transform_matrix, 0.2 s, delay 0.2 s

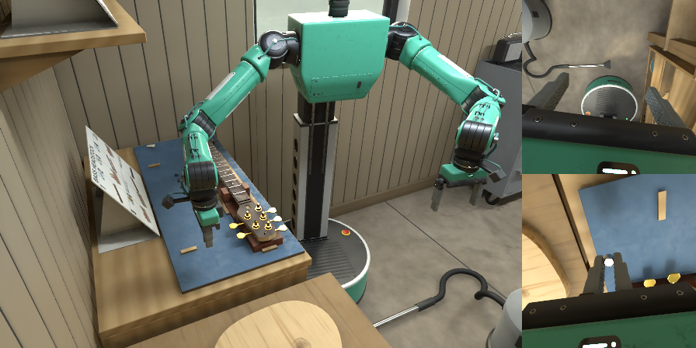R 630 -558 131, 1 -1 -100, -98 -19 -1, 14. L 701 130 197, 0 0 -100, 0 -100 0, 110. Base. Camera 1442 -557 833, -84 16 -52, 20 98 -2
right matrix: 0.188 -0.982 0.011 0.630 -0.982 -0.188 -0.012 -0.558 0.014 -0.008 -1.000 0.131; gripper: 0.014
left matrix: 1.000 0.001 -0.003 0.701 0.001 -1.000 0.001 0.130 -0.003 -0.001 -1.000 0.197; gripper: 0.110
base: 0.000 0.000 0.000

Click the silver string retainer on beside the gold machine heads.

right matrix: 0.404 -0.915 0.007 0.586 -0.915 -0.404 0.002 -0.443 0.001 -0.007 -1.000 0.129; gripper: 0.000
left matrix: 1.000 0.001 -0.001 0.702 0.001 -1.000 0.000 0.130 -0.001 0.000 -1.000 0.197
